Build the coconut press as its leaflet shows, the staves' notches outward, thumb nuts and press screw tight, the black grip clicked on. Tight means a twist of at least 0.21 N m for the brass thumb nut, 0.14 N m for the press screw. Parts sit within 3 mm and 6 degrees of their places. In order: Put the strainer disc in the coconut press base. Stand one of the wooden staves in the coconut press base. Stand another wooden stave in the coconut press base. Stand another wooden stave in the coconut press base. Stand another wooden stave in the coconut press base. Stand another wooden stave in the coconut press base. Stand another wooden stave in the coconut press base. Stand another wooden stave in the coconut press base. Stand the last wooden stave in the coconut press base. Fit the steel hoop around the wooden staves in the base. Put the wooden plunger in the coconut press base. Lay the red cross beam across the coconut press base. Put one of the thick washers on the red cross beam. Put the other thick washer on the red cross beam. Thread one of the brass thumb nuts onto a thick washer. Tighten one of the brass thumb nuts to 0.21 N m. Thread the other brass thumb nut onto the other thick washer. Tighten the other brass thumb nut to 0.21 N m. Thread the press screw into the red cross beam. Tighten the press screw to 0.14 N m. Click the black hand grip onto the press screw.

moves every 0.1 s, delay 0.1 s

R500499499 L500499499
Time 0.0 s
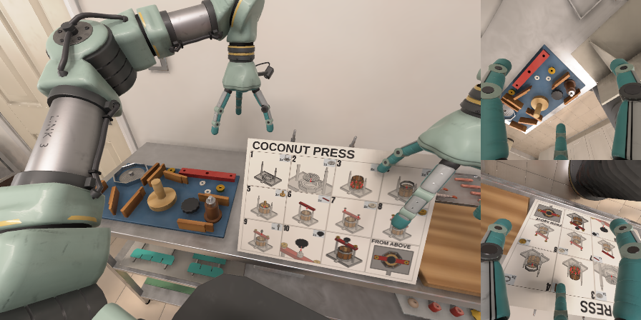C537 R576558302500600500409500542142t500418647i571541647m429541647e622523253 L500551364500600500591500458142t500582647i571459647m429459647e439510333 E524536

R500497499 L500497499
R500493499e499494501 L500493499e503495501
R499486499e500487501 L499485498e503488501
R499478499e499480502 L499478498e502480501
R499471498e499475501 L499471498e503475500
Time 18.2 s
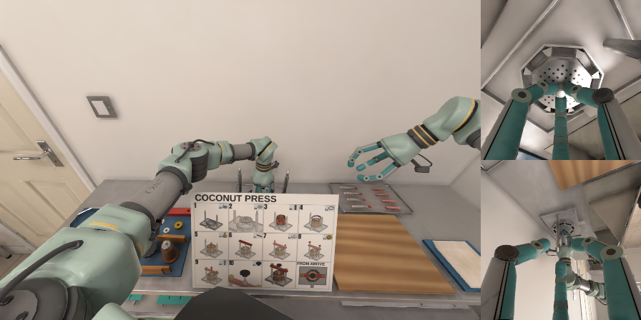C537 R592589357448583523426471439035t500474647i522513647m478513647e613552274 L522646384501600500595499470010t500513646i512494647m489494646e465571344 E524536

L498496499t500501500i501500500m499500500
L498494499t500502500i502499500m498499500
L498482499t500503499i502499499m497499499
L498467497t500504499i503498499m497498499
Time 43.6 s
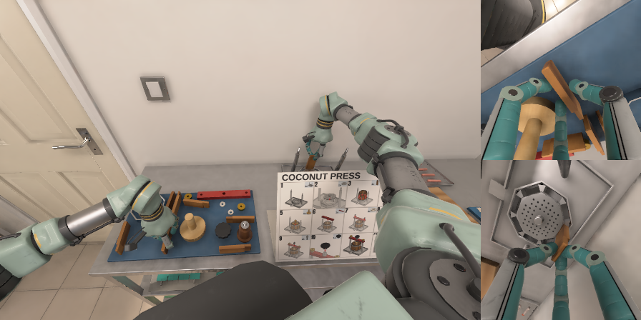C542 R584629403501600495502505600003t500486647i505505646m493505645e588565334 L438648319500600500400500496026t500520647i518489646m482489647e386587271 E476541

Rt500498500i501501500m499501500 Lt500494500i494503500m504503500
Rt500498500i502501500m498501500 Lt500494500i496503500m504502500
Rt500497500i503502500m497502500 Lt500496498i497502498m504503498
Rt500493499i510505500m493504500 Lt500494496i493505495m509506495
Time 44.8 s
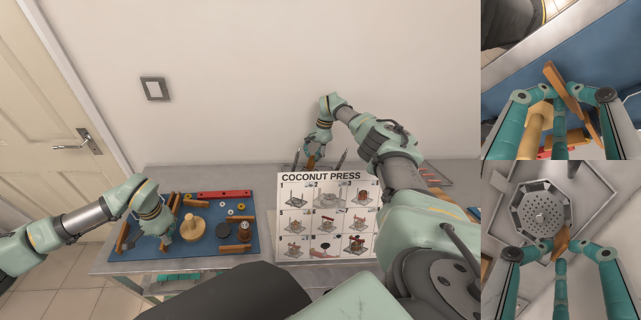C542 R584629403501600495470505595024t500480647i517510647m483510646e588565334 L439639320504600502400504502007t500516646i507493644m494493644e384584271 E476541

R499486498500461502500 L516439512507521488500
R499473499500477501500 L524442520509525486500
R497456499500489501500 L533450528512528485500
R495441497500493501500 L540457535514529485500
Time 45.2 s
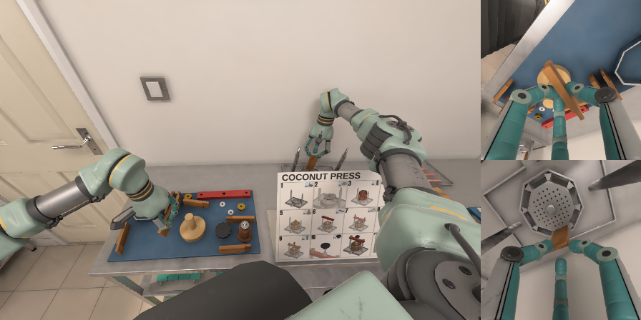C542 R584622403501600495445504583025t500479647i518511647m483510646e589561335 L446622326519598508405516528007t500516646i507494644m494493644e384575274 E476541

R489433493500488504500 L545464538516530485500
R482431489499481506500 L546468540517529486500
R473437484499472509500 L546470540519529486500
R466447482499465511500 L545471540521528487500
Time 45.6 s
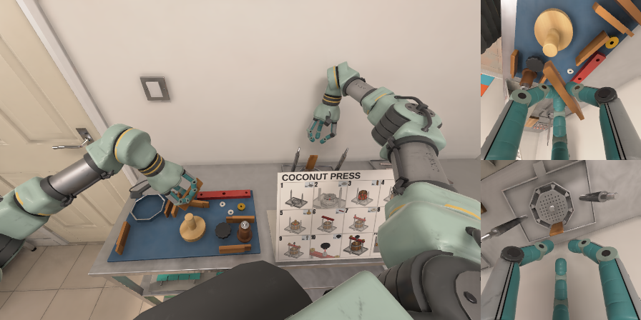C542 R578600401495600495429500570025t500480647i518510647m483510646e591549333 L463610340540590516426522563007t500516646i507494644m494493644e392574281 E476541

R463460481500461513500 L545471539523527487500
R461471480501459514500 L545471539524525488500
R461479480502459514500 L542473536524522489500
R461485480503459515500 L536477531521518491500
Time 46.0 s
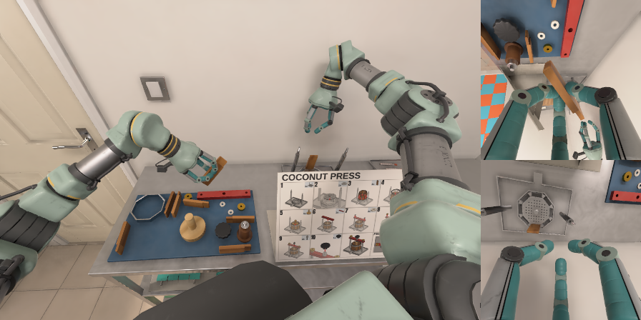C542 R563587394482598490404484523025t500480647i518510647m483510646e592544332 L481599356561576524455508589007t500516646i507494644m494493644e403575288 E476541

R462490481505460515500 L525483521516513494500
R461493481506460516500 L513490510
R461494480508461516500
R460494480509461517500 L499498498501500499500
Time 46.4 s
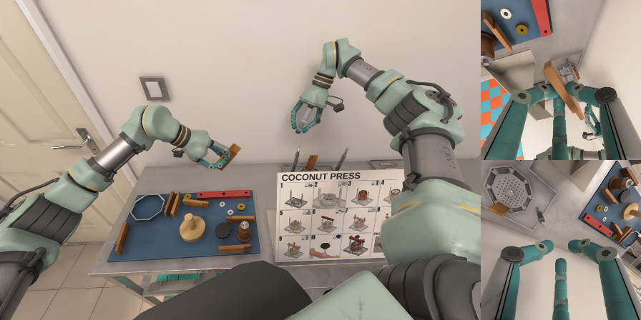C542 R551586388471595486407469481025t500480647i518510647m483510646e593545332 L486596360565571526463500593007t500516646i507494644m494493644e407576291 E476541

R461494480510462517500
R461495481511462518500 L499499498
R462495481512463518500
R462495481514464518500
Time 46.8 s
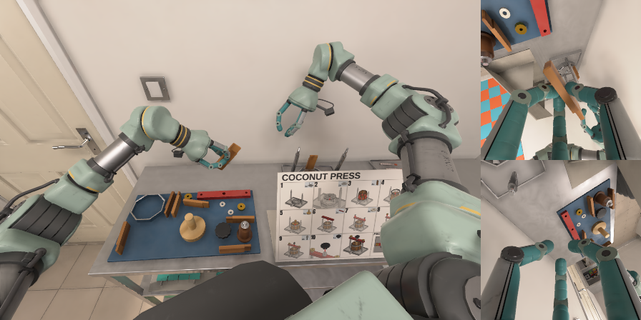C542 R537584383459589482434457438025t500480647i518510647m483510646e593548332 L486596360566570526463500593007t500516646i507494644m494493644e407576291 E476541

R463494480515465519500
R462495479516465519500
R462495479517465520500
R461496480518466520500
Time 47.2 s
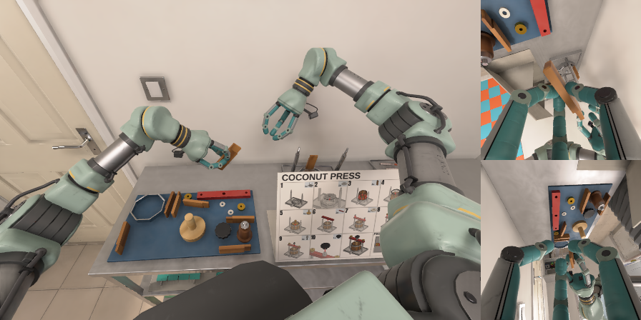C542 R523583376448583478477462410025t500480647i518510647m483510646e593552332 L486596360566571526463500593007t500516646i507494644m494493644e407576291 E476541

R461495481519467520500
R461495481520468520500
R463495482520471520500
R467496483518475518500
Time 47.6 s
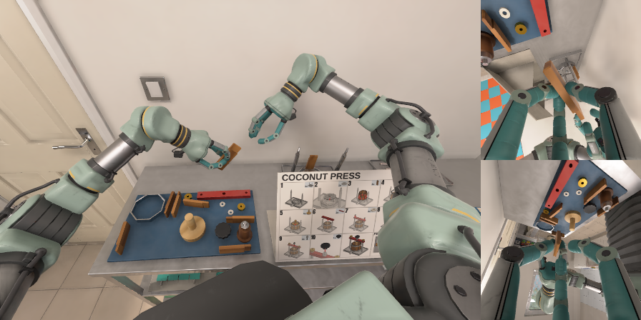C542 R510581370439575475521485403025t500480647i518510647m483510646e591556334 L486596360566571526463500593007t500516646i507494644m494493644e408576290 E476541

R476497488513482513500
R487497492
R496498497503497503500
R499498498
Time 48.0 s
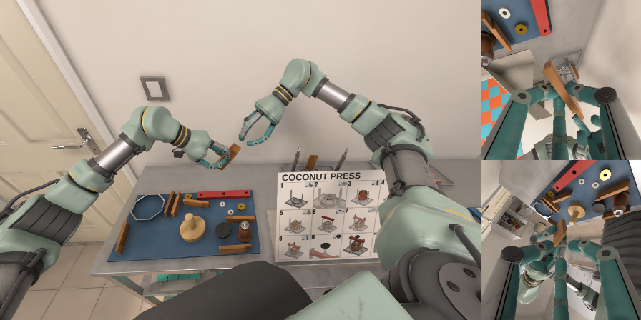C542 R504580367435571473537499407025t500480647i518510647m483510646e590558334 L486596360566571526463500593007t500516646i507494644m494493644e408576291 E476541

hold
hold
R495503496498502499500
R489510493496505498500
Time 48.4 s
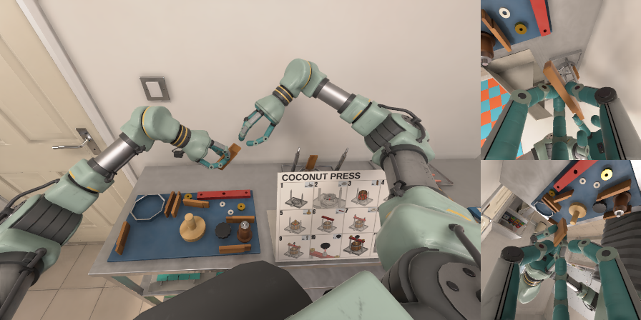C542 R503581367434570474536499407025t500480647i518510647m483510646e590559334 L486596360566571526463500593007t500516646i507494644m494493644e408576291 E476541

R484516491495506498500
R482517491496504498500
R485513493498502499500
hold
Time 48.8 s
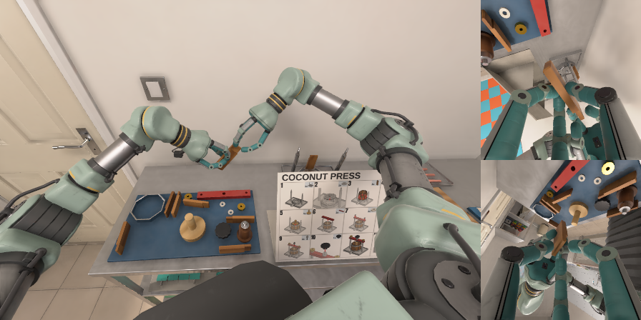C542 R498586365434570473532494405025t500480647i518510647m483510646e588562335 L486596360566571526463500593007t500516646i507494644m494493644e408576291 E476541

hold
R499499498
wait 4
R500499499
hold
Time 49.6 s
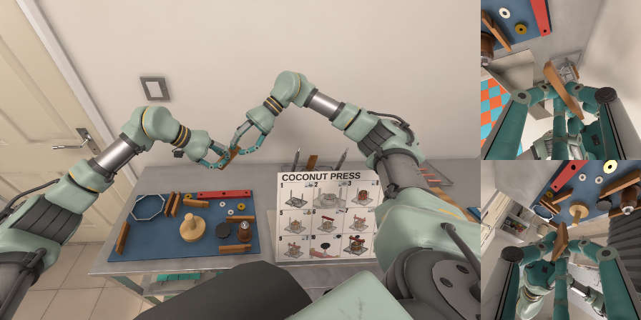C542 R497587365434570474531494405025t500480647i518510647m483510646e588563335 L486596360566571526463500593007t500516646i507494644m494493644e408576291 E476541

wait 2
Rt500506500i495497500m504498500
hold
Rt500506500i495497500m504498500
Rt500506500i495497500m504497500
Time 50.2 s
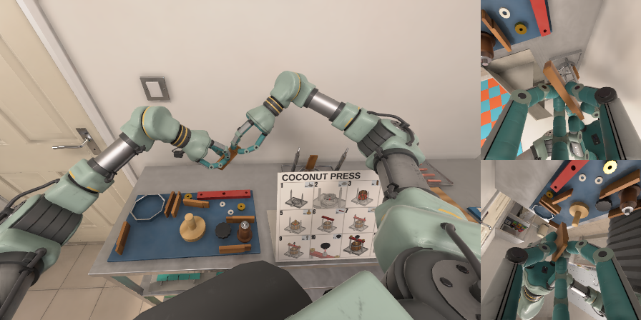C542 R497587365434570474531494405014t500486647i513508647m486508647e588563335 L486596360566571526463500593007t500516646i507494644m494493644e408576291 E476541

Rt500506500i495497500m504497500
Rt500500499i494496499m504497500
Ri494495499m500500499
Ri494495499
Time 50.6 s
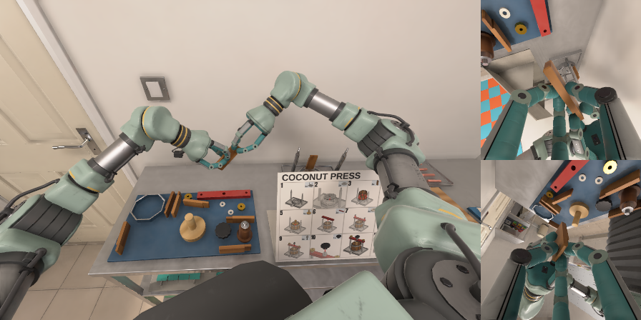C542 R497587365434570474531494405009t500485647i508506648m489507647e588563335 L486596360566571526463500593007t500516646i507493643m494493644e408576291 E476541

Rt500506498i496497497m504497498
Rt500510496i493495494m509494496
Rt500513495i490492492m513492494
Rt500512494i491491493
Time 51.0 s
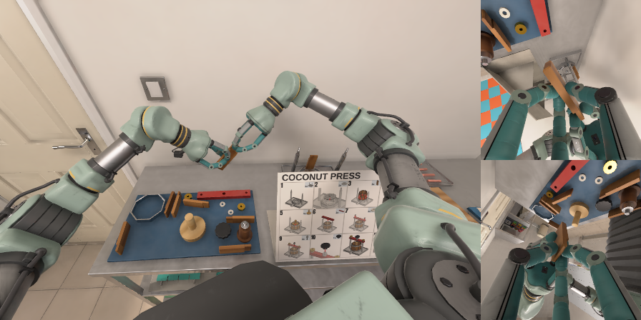C542 R497587365434570474531494405003t500487647i505506646m493506645e588563335 L486596360566571526463500593007t500516646i507493643m494493644e408576291 E476541

Rt500512494m509493494 Lt500493497i496504497m504505497
Lt500498499i499501499m501501499
Ri492491493 L499498498t500501500i501500500m499500500
L498498498t500502500i502499500m498499500
R502496499500501500500 L496496496t500503500i503499500m497499500
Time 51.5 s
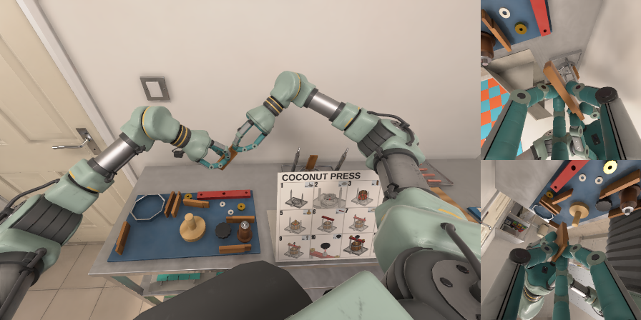C542 R497587365434570474531494405003t500487647i505505646m493505645e588563335 L486596360566571526463500593010t500518647i508492644m493492644e408576291 E476541

R511489503498502498500i492490494m507493495 L489489491500500501500t500504499i505498500m495498500
R521482508495506495500 L484487483500501504500t500504500i508497502m491496502
R531480513489515489500 L490501469499503511500i508497502m491497502
R535483515484524483500 L501522456497506518500i507498502m493498502e493492498
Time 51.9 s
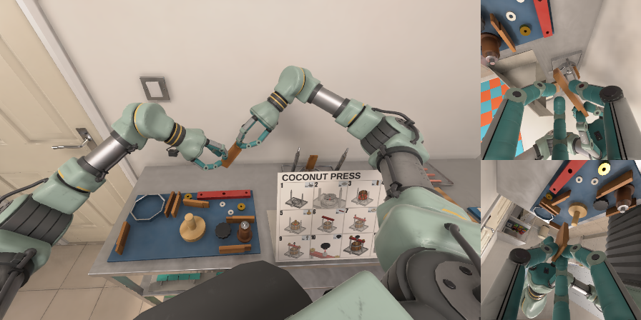C542 R503583368436572474524487404003t500487647i505505646m493505645e589559334 L482593355563574525464499593023t500522646i515490645m485489645e403573289 E476541

R538488516480530479500i493490494m507492495 L511540448496508523500t500501500e502496502
R539491517480533477500 L514546447496509525500
R539492518481535477500 L516547446495509525500m498500500
R538492518482536478500 L516545446494509525500
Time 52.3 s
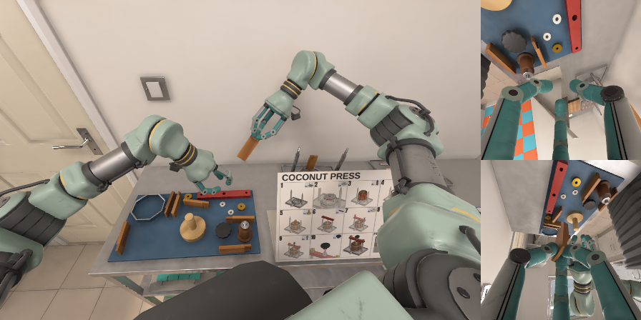C542 R519580375448583479474461411003t500487647i505505646m493505645e591552334 L486611335538591515476494597029t500523646i519489646m481489646e404572290 E476541

R537492517483537478500 L516545445493510524500
R537492516485537479500 L515545446493510524500
R537491515487538479500i494489494 L515546446493510524500
R537491514488539480500 L514546450493509522500
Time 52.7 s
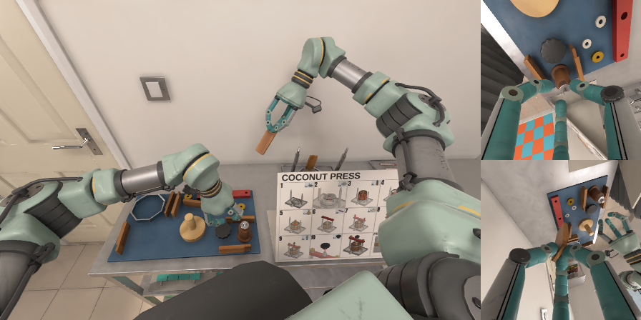C542 R531578381460590482435458437003t500487647i506505646m493505645e591545333 L490626319515599506487496599029t500523646i519489646m480489646e414570295 E476541

R537490515489540480500 L511542463494507516500
R537490516491540481500 L506536477496504509500
R537490516492541481500 L502522490
R536491516494541482500 L499510495
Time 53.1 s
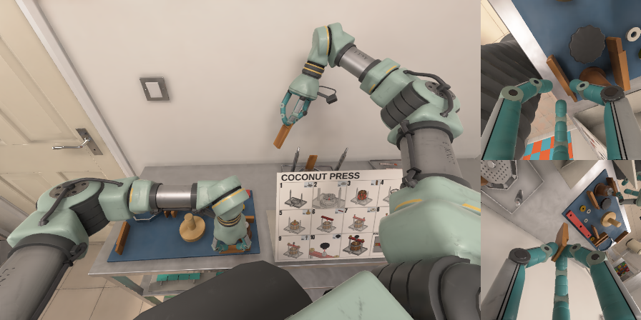C542 R545576387473596487406471482003t500487647i506505646m493505645e589539333 L492639309500600500494500600029t500523646i519489646m480489646e423573297 E476541

R536492515495542482500
R537495516497542483500t501513494i495490495m506492496
R538502515499542484500
R538511515501542484500
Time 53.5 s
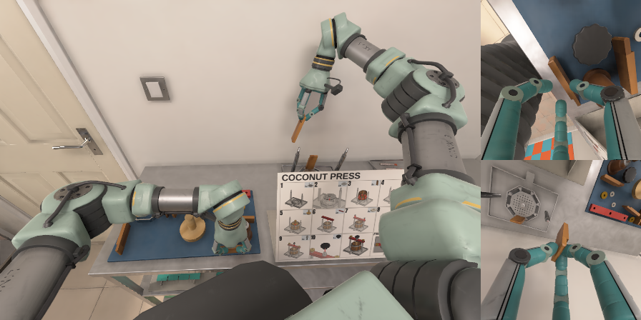C542 R559574393488599492406491532003t500487647i506504646m493505645e587535333 L493640309500600500494500600029t500523646i519489646m480489646e424574297 E476541

R537528514502540485500
R534544512502536487500
R524559507502526491500
R514567503502515495500
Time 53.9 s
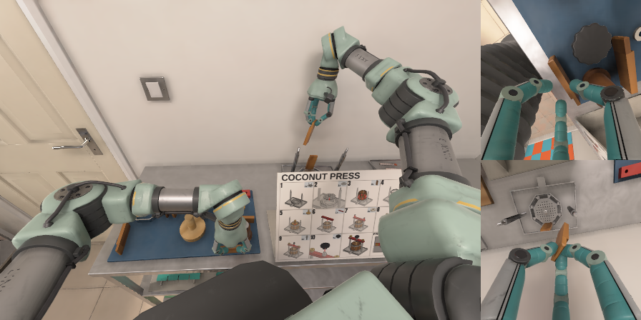C542 R572591399502600496430505571003t500487647i506504646m493505645e589542334 L493640309500600500494500600029t500523646i519489646m480489646e423574297 E476541

R505571499
R502569498t501514493m505492495
R501561498
R501548498
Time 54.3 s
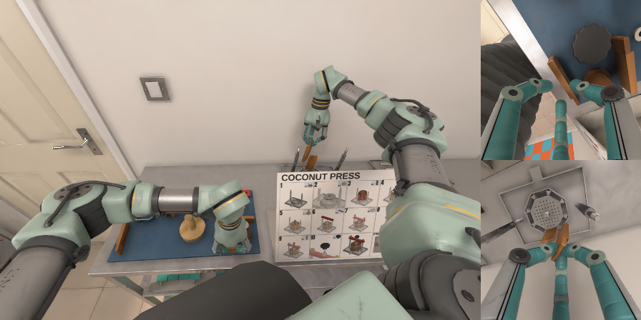C542 R573615399503600496432505573003t500487647i506504646m493505645e592556333 L493640309500600500494500600029t500523646i519489646m480489646e423574297 E476541

R500529498
hold
hold
hold
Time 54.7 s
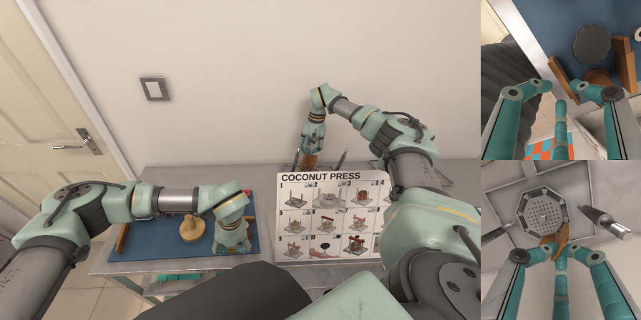C542 R573621399503600497432504573003t500487647i506504646m493505645e592560333 L493640309500600500494500600029t500523646i519489646m480489646e423574297 E476541

Rt501514493i494491496m504492496
hold
R500499499500501500500
R500500500499502498500 L500501499
R499502501498502497500 L500503499
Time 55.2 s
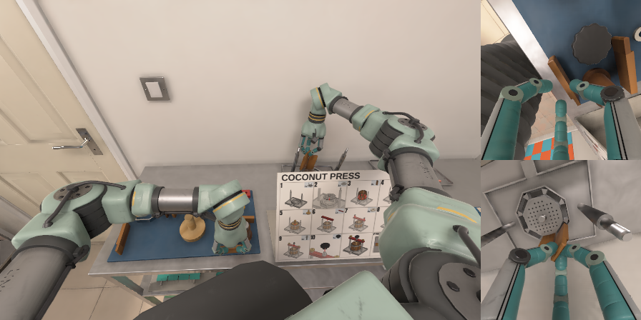C542 R573621399503600497432504574003t500487647i505504646m493504645e592560333 L493640309500600500494500600029t500523646i519489646m480489646e423574297 E476541

R498503501 L500505499500501501500
R498504500499501498500 L500505499
R499505498 L501505498
R500505497 L501505498
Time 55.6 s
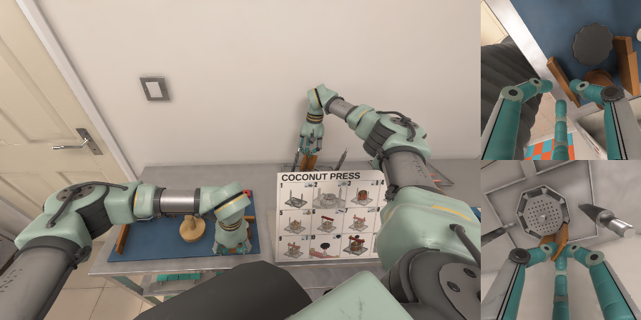C542 R573622400506600495434508575003t500487647i505504646m493504645e589561334 L493642309499600500495500600029t500523646i519489646m480489646e425575297 E476541

R500505498 L501505498
R500504498 L500504499
R499505499 L500505499
R499506499t501514493i495491495m504491496 L499505499
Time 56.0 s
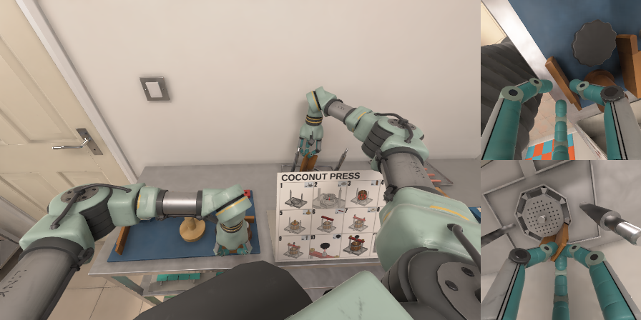C542 R573624400506600495434508575003t500487647i505504646m493504645e589562335 L493644309499600500495500600029t500523646i519489646m480489646e425576297 E476541

R500498499 L500498499
L500495500
Rt500513494i490493493m510495494
hold
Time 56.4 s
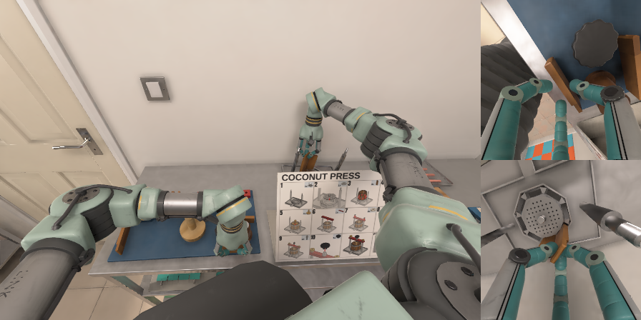C542 R573625400506600494434508575003t500486647i505504646m493504645e588562334 L493644309499600500495500600029t500523646i519489646m480489646e425576297 E476541

hold
hold
R499491498
R499486499
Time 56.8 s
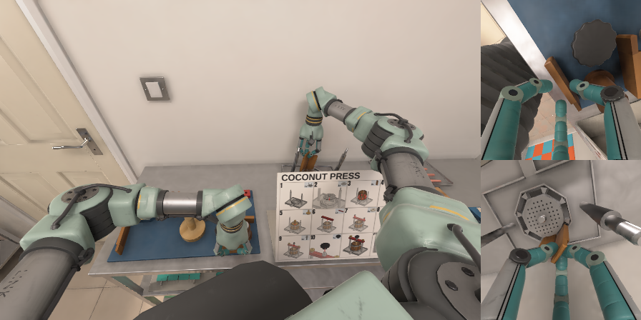C542 R573624400506600494434508575003t500487647i505505646m493505645e589561335 L493644309499600500495500600029t500523646i519489646m480489646e425576297 E476541

R499487499
R500492498
hold
hold
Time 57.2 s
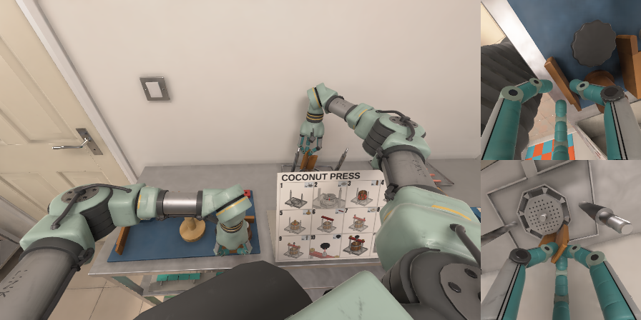C542 R573621400506600494434508575003t500487647i505505646m493505645e589560335 L493644309499600500495500600029t500523646i519489646m480489646e425576297 E476541

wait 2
R499500496500498501500 L499501499
R499501495499497502500 L499503499
R499503495499497503500 L499504499
R499503496 L499504498
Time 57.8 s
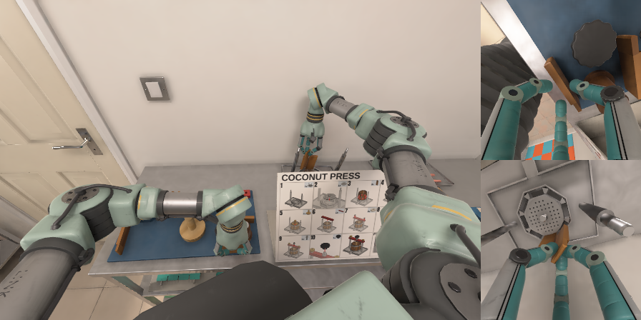C542 R573622399504600494432507573003t500487647i505505646m493505645e589560334 L493645309499600500495500600029t500523646i519489646m480489646e425577297 E476541

R500504497 L499504498
R500504497 L499505498
R499504497 L499505499
R499504498 L499505499
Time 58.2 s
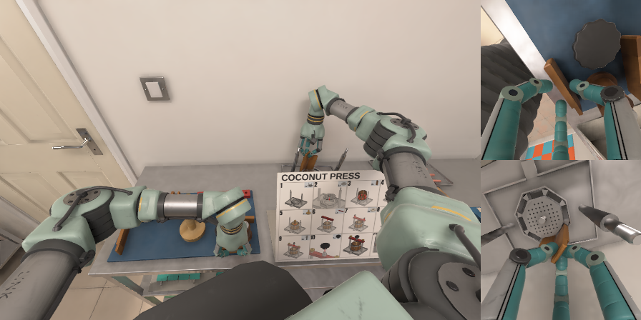C542 R573624399503600494432507573003t500487647i505505646m493505645e590561334 L493647309499600500495500600029t500523646i519489646m480489646e425578297 E476541

R499504498 L499505499
R499504498 L500505498
R499505498
R499505498
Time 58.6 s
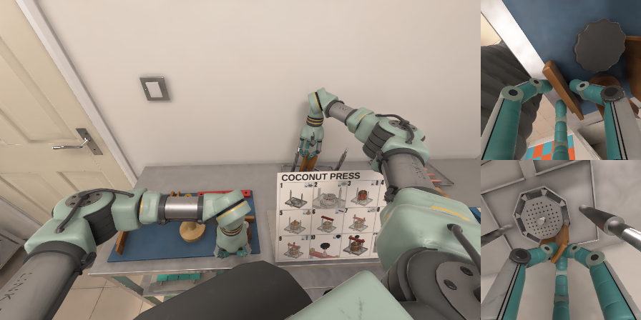C542 R573626399503600494432507573003t500487647i505505646m493505645e589562334 L493649309499600500495500600029t500523646i519489646m480489646e425579296 E476541

R499505498
R499504498
R499505498
R500505498
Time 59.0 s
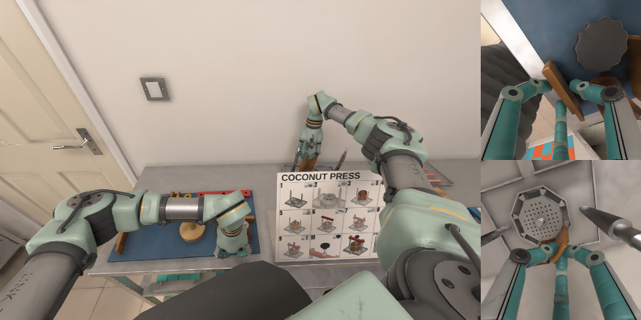C542 R573628399503600494432507573003t500487647i505505646m493505645e589564334 L493649309499600500495500600029t500523646i519489646m480489646e425579296 E476541

L499499499
hold
hold
hold
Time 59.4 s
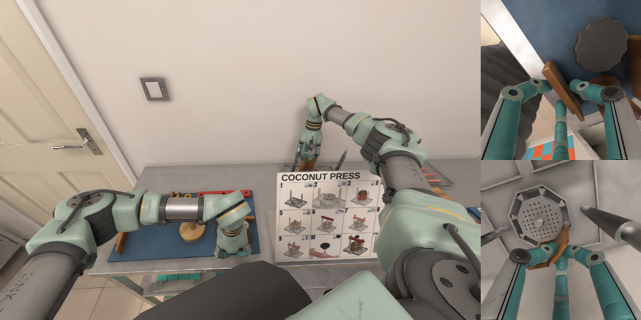C542 R573630399503600494432507573003t500487647i505505646m493505645e589564334 L493649309499600500495500600029t500523646i519489646m480489646e425579296 E476541

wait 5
Rt500506497i495496496m505497497 Lt500492500i494504500m507503500
Rt500501500i499500500m501500500 Lt500497500i500501500m502501500
Rt500498500i501501500m499501500 Lt500496498i495503498m506503498
Rt500497500i502501500m498501500 Lt500495500i497502500m504502500
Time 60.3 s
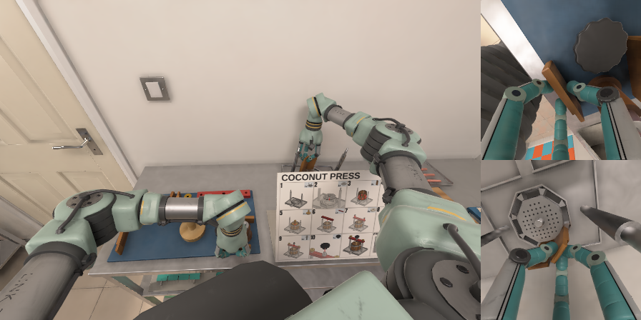C542 R573629399503600494432507573006t500485648i506506647m492506646e589564334 L493649309499600500495500600021t500518646i516491646m484491646e425579296 E476541

Rt500497499i503501499m497501499 Lt500497501i498501501m503502501
Rt500493499i509504500m493503500 Lt500502501i498501501m502501501
Rt500495499i510504500m492503501 Li502499500m504503500
Lt500495498i496502498m504503498
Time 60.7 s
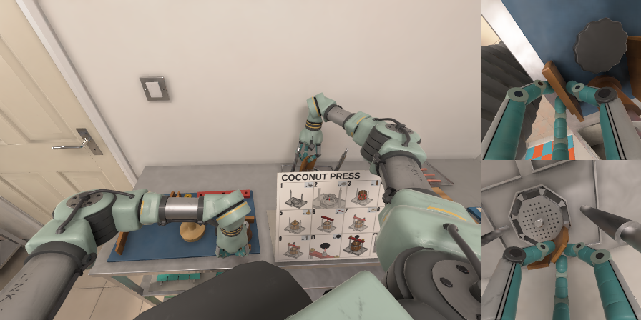C542 R573629399503600494432507573019t500479647i513509646m486509646e589564334 L493649309499600500495500600017t500519647i514492646m487492647e425579296 E476541

Lt500490496i492505495m508505495
Rt500501500m498501500 Lt500488495i488507494m510506493
R500490498 L499491499501499498500i492506496
R500475499m499500500 L499477499501498496500i494505497m505506496
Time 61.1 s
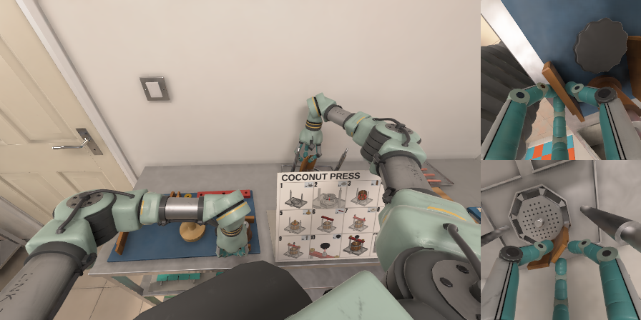C542 R573628399503600494432507573024t500480646i517511646m483510646e589564334 L493648309500600500494500600007t500515646i507493643m494493643e425579296 E476541

R499456500500499500500 L497458503503497493500
R497439500500498500500 L495443508504495490500
R491432498499491503500 L493437519505494486500
R482434493499481507500 L492439530506493482500
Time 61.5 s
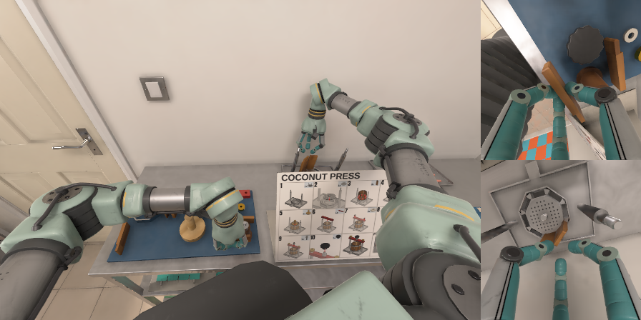C542 R572611400503600494429506570024t500480646i517511646m483510646e589555334 L492632312511599504489497599007t500515646i507493643m494493643e417572295 E476541

R472447487498470511500 L491445542506492480500
R466463483498463513500 L490453552506491478500
R464476481499459515500 L490458558506491477500
R464483481500458516500 L490462560506491476500
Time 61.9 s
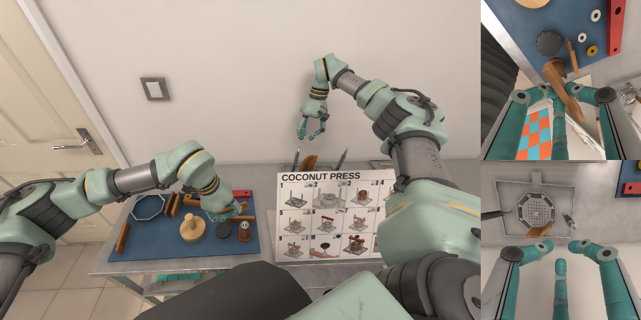C542 R562597395491599491407495537024t500480646i517511646m483510646e590547334 L490615329534593513478495597007t500515646i507493643m494493643e407571292 E476541

R464486481502458517500 L489463560505491476500
R463487480504459517500 L489463559505491476500
R463488479505459518500 L489467554504492478500
R463488479507460518500 L491471546504494481500
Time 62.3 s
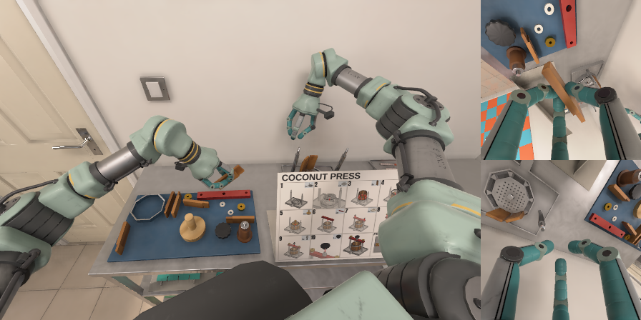C542 R547592388475596486406473481024t500480646i517511646m482510646e591547333 L487601353559577523466498594007t500515646i507493643m494493643e405575290 E476541

R464488480508460518500 L494479533503495486500
R464489480509461519500 L496488517502497492500
R464489480511461519500 L499495505
R464488480512462520500
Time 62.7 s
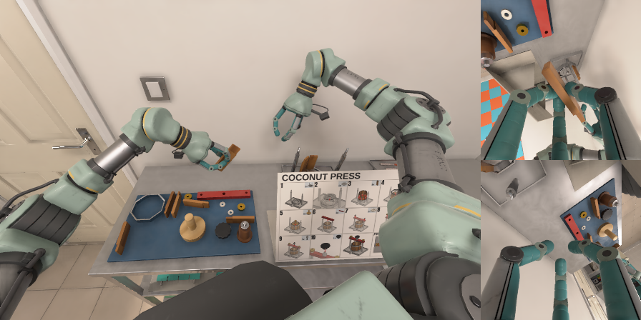C542 R536589383464591482429460442024t500480646i517511646m482510646e592549333 L486597360566571526463500593007t500515646i507493643m494493643e407576290 E476541

R464488480514462520500
R464489481515463521500
R464489482517464521500
R464489482517465522500
